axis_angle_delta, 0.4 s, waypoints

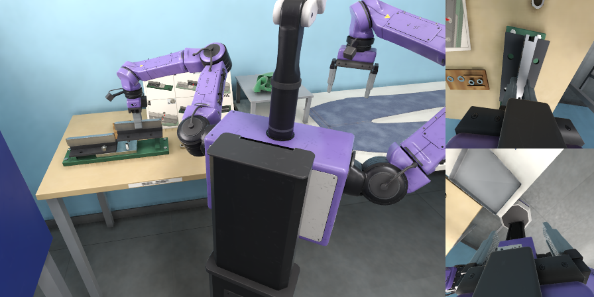R 338 -121 1168, 0 0 -100, 0 -100 0, 94. L 249 627 930, -1 1 -100, -82 -58 0, 16. Base. Camera -576 -134 1527, 75 35 -56, 42 -91 -1

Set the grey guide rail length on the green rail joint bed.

right position: -0.2 -0.3 0.0; rotation: 0.85 -0.52 -0.07 0.2
left position: -0.2 -0.3 -0.5; rotation: 0.52 -0.75 0.42 0.2; gripper: 0.0
base: 0.0 0.0 0.1
